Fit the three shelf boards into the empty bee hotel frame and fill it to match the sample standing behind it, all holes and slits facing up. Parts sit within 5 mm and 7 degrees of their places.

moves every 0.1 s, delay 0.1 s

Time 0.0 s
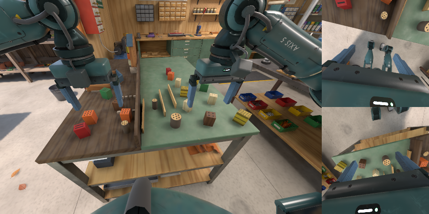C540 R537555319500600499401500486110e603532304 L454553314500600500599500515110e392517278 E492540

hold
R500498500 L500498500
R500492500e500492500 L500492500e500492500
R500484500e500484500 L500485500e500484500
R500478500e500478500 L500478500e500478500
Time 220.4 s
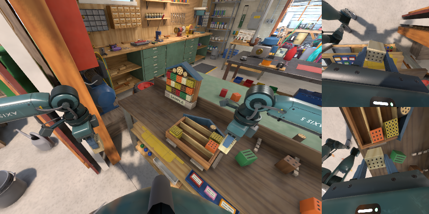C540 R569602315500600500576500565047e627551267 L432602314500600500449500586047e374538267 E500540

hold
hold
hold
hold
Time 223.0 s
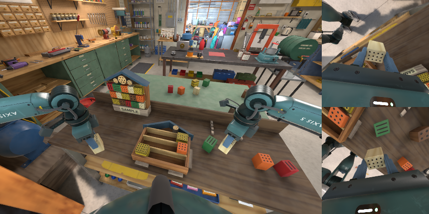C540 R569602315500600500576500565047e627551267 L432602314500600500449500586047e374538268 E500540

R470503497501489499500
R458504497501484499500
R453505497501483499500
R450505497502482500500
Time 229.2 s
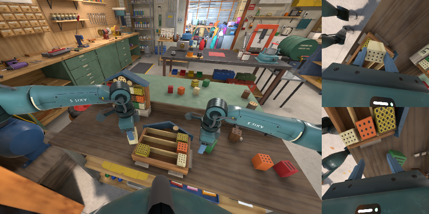C540 R552617323499600499535501594064e616559281 L472604329500600503485497599047e407539301 E500540

R549499523500505499500 L552502518501515499500e549501521
R549500522500505499500 L552502517502514499500
R549499523500505500500 L552501518502514499500
R548499523500505500500 L550502517501514500500
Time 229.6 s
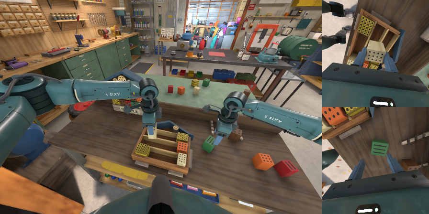C540 R572617333499600499542501591064e622556276 L494605336501600504506496600047e428539309 E500540

R548500523501505499500 L543504515501514500500
R548500523501506499500 L534508512501512500500
R547499523500506500500 L523515508501507500500
R546500522500505500500 L514523505
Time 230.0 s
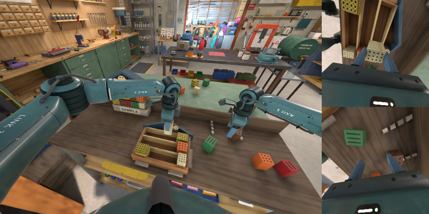C540 R592617343499600500550501587064e622555275 L511607342501600505525495597047e444543311 E500540

R539508518500504499500 L507527503
R530516514501503499500 L502525502
R517523508 L500516501
R507525504
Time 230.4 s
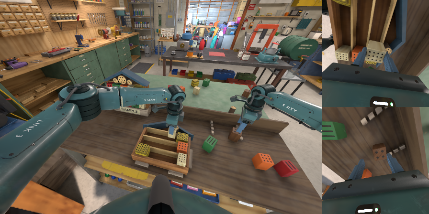C540 R608621350499600500554500584064e621556277 L514618344501600505525495597047e447548310 E500540

R501517501
hold
hold
hold
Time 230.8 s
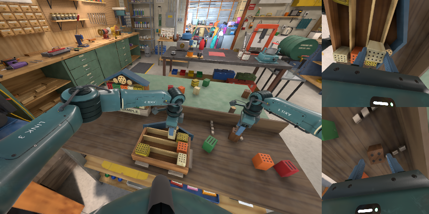C540 R608627350500600500554500584064e620558277 L514618344501600505525495597047e447548310 E500540

L500500500
L501502499501500499500
L503503499
L504504499
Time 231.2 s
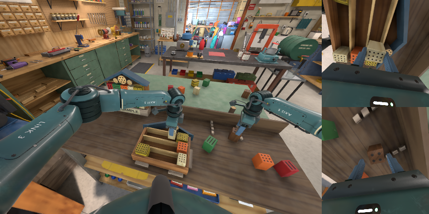C540 R608626350500600500554500584064e620558277 L514619343502600506525494597047e447548310 E500540

L504504500501500500500
L502505500
L501505499
L500504498
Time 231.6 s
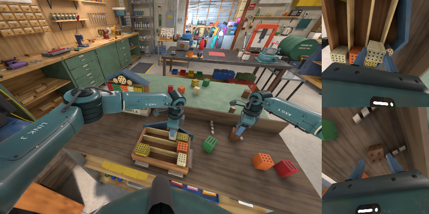C540 R608626350500600500554500584064e620558277 L515621343502600507525493597047e448549310 E500540

L500503498
L500504499
L500506500499500500500
L501506500
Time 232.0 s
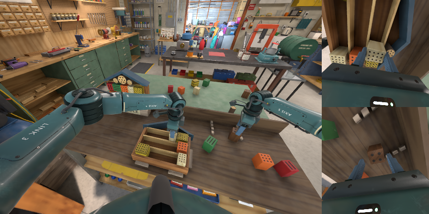C540 R608626350500600500554500584064e620558277 L515623343502600506525493597047e448550310 E500540

L501505500499500500500
L501505500
L501506501499500500500
L501506501
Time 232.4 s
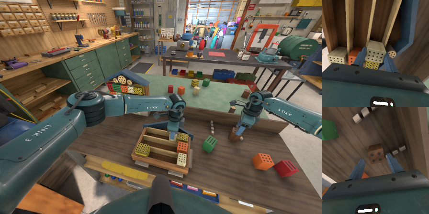C540 R608626350500600500554500584064e620558277 L516625343502600505525495597047e450552309 E500540

L501505500
L501505500
L500506500
L500506500499500501500
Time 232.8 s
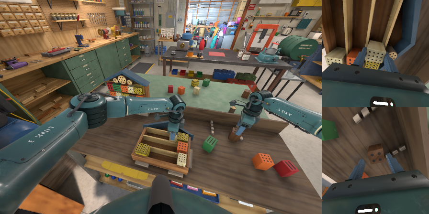C540 R608626350500600500554500584064e620558277 L516628343502600505525495597047e450553309 E500540

L500505501498500501500
L501505501497500501500
L500505501
L500506500499500500500
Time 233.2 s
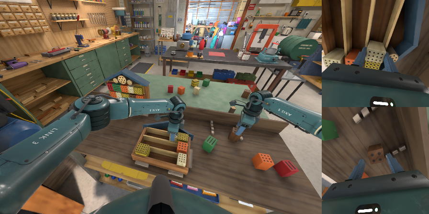C540 R608626350500600500554500584064e620558277 L516630343500600501525499597047e453555309 E500540

L500506501499500500500
hold
L500501500
L500500500
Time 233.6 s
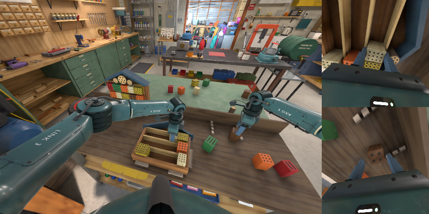C540 R608626350500600500554500584064e620558277 L516632343500600500525500597047e453556308 E500540

hold
hold
R501503501500501500500
R502509501499502500500 L500502500
R502514501
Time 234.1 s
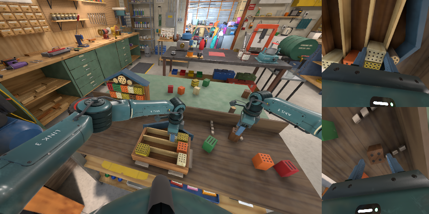C540 R609628351500600500555500583064e619559278 L516632344500600500525500597047e454556308 E500540

R500517500 L500502500500500500514
R500516500 L500502500500500500505
R500513500 L500502499
R500508501
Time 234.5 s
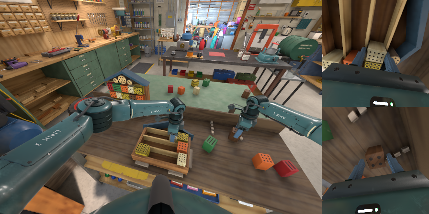C540 R609634351500600499556501583064e618561279 L516632343500600500525500597052e454556308 E500540

hold
hold
R500500500500500500460
R500500500500500500460
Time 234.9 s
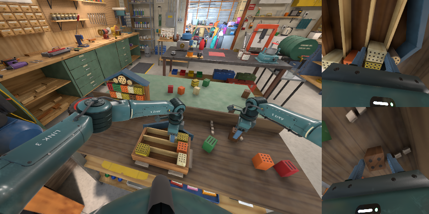C540 R609635351500600499556501583060e618561279 L516632343500600500525500597052e453556308 E500540

R500500500500500500460
R500500500500500500460
R500500500500500500490
R500500500500500500490
R500500500500500500490
hold
L500499500
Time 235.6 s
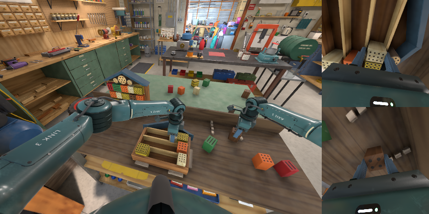C540 R609635351500600500556500583047e618561279 L516632343500600500525500597052e453556308 E500540

L500493500
R501498500 L500485500
R501492500 L500476501
R500482500 L498471499
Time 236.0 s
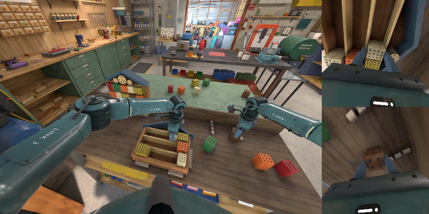C540 R609634350500600499556501583047e618561278 L516627343500600500525500597052e452553309 E500540

R499470500 L487469496
R500462500 L475472491
R500457500 L462480488
R496457499 L454487485
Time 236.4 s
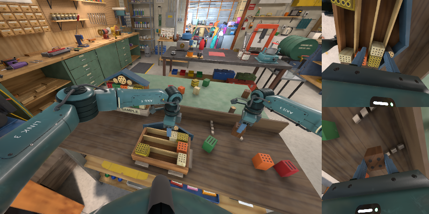C540 R609619351500600500556500583047e621556277 L507615340501600501525499597052e439546310 E500540

R486462497500499500500 L450491484
R473469494500498500500 L449492483
R460483491501496500500e501492501 L449492483
R452494489501495500500e498497504 L449492484499501501500
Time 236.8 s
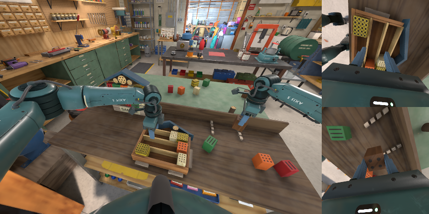C540 R599607348500600501553499585047e622551277 L486611333501600501525499597052e418543306 E500540

R447499488500495500500 L449492484
R446500488500495500500 L449492484
R447500489501494500500 L450491484
R448500489501494500500 L450491484
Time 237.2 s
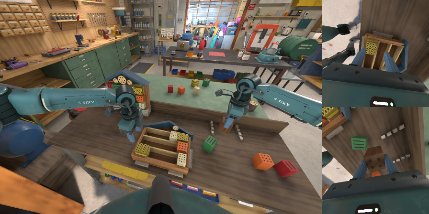C540 R577607343501600502546498589047e619553280 L465608326500600500526500597052e398540296 E500540

R447500488500495500500 L450492483
R447500488500495500500 L450492484e462493462
R447500489501495500500 L450491484
R447500489501495500500 L453491485
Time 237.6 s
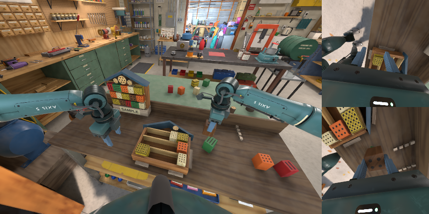C540 R554607338501600503539497592047e611555288 L444604319501600500526500597052e382538279 E500540

R447500488501494500500 L461493487
R448499489501494500500 L472495491
R447499489501495500500 L485498495
R449500489501495500500
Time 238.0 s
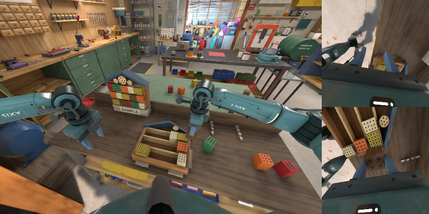C540 R532607333501600504532496595047e599558298 L432602314501600500526500597052e374538268 E500540

R452503489501495500500 L500500500
R459507491500495500500
R470515493500497500500
R483522496
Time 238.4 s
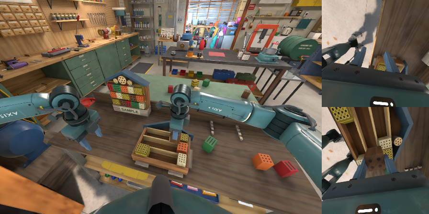C540 R515610329501600504526495597047e586560303 L432602314500600500526500597052e374538268 E500540

R493527498
R498524500
R500514500
R500504500
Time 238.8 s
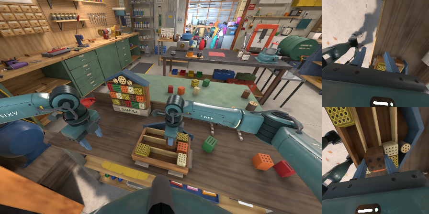C540 R513619329501600505526495596047e584565302 L432602314500600500526500597052e374538268 E500540

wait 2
R500500500
R501502499
R502503498501500500500
R503504497
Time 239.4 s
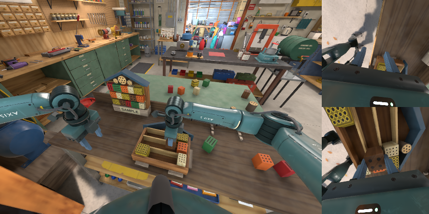C540 R513620328501600505526495596047e584565302 L432602314500600500526500597052e374538268 E500540

R503504497501500499500
R502505498
R501505499
R500505499
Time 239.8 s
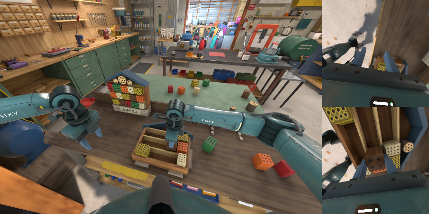C540 R514622327502600506526494596047e585566302 L432602314500600500526500597052e374538268 E500540

R500503498
R500503498
R500504499
R500506500
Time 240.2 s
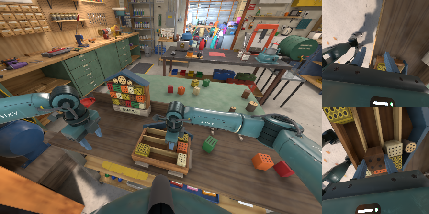C540 R514624327502600506526494596047e585567301 L432602314500600500526500597052e374538268 E500540

R501506501499500501500
R501505501
R502505500499500500500
R501506500499500500500
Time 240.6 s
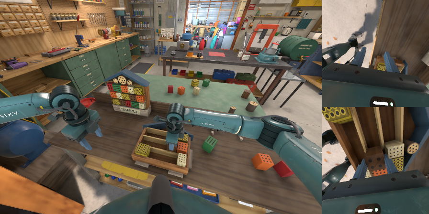C540 R515626327501600505526495596047e585568301 L432602314500600500526500597052e374538268 E500540

R501506500
R500506500
R500505500
R500505500499500500500
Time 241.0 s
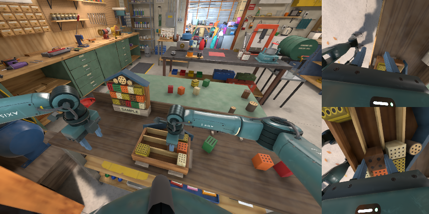C540 R515629327501600504526496596047e585569300 L432602314500600500526500597052e374538268 E500540

R500505501
R500506501498500501500
R500505501498500501500
R501505501498500501500
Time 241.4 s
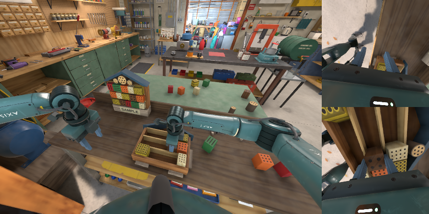C540 R515631327500600502526498597047e585570300 L432602314500600500526500597052e374538268 E500540

R500505501
R500506500499500500500
R500504500499500500500
hold
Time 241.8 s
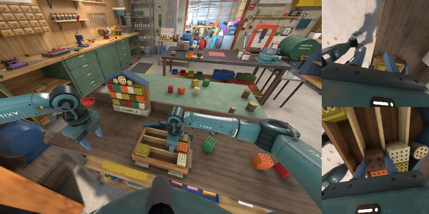C540 R515633328500600500526500597047e584571300 L432602314500600500526500597052e374538268 E500540

hold
R500502499500500500514
R500502499500500500505
hold
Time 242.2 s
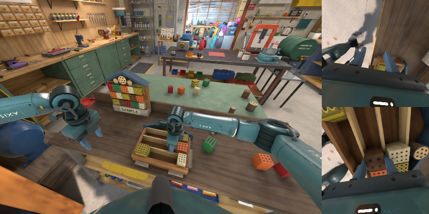C540 R515633328500600499526501597052e584571300 L432602314500600500526500597052e374538268 E500540

R500500500
R500493500
R500485500
R500476500
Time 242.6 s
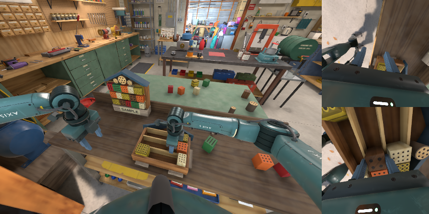C540 R515631327500600500526501597052e585570300 L432602314500600500526500597052e374538268 E500540

R502470499
R511466497
R523468494
R537475491
